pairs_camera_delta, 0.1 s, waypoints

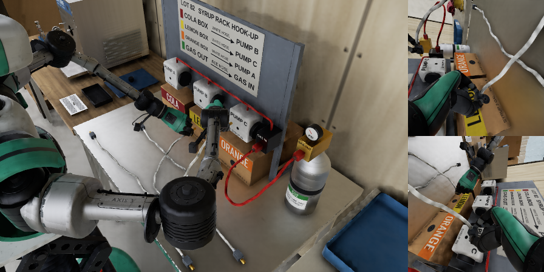R 64 -33 1029, 55 29 79, -59 -54 61, 7, tips 15 31 124, 16 61 125, 7 45 63, -10 43 56, -22 42 51. L -63 -18 1273, 50 25 83, -67 -50 55, 7, tips 15 -31 124, 15 -61 125, 7 -45 63, -10 -43 56, -22 -42 50. Base. Camera 944, -1 -74 -67

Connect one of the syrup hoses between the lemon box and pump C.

R: position x=+9 y=-9 z=+12 rotation rx=+0.3 ry=-1.6 rz=-1.5 grip=-7 thumb thumb_x=+7 thumb_y=+40 thumb_z=-21 index index_x=+8 index_y=-40 index_z=-23 middle middle_x=+0 middle_y=+0 middle_z=+0 ring ring_x=+0 ring_y=+0 ring_z=+0 little little_x=+1 little_y=-1 little_z=+0 | L: position x=+14 y=+2 z=-4 rotation rx=+0.1 ry=+2.2 rz=+1.9 grip=-7 thumb thumb_x=+6 thumb_y=-40 thumb_z=-21 index index_x=+9 index_y=+40 index_z=-23 middle middle_x=+0 middle_y=+0 middle_z=+0 ring ring_x=+0 ring_y=+1 ring_z=+1 little little_x=+0 little_y=+0 little_z=+0 | base forward=+0 left=+0 turn_left=+0.0
